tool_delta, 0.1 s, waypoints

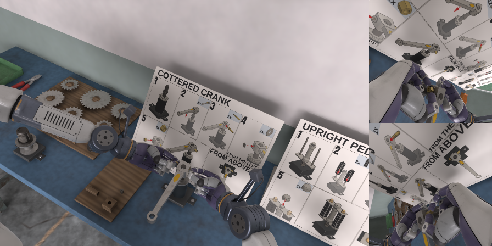R 78 650 478, -88 0 47, 36 64 68, 0, tips 19 35 106, 20 55 108, 6 45 62, -10 43 56, -22 42 51. L 52 649 490, 86 1 -51, -37 -69 -63, 7, tips 17 -32 106, 18 -63 107, 6 -44 71, -10 -41 64, -22 -40 58. Base. Camera 775, 7 70 71, 99 -10 0

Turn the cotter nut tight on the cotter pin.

R500499499499501500501t501506497i499494497m500500501r500499501l501500500 L500501500501500422499t500500500i501501500m500501503r500500501l500500500 B500500501
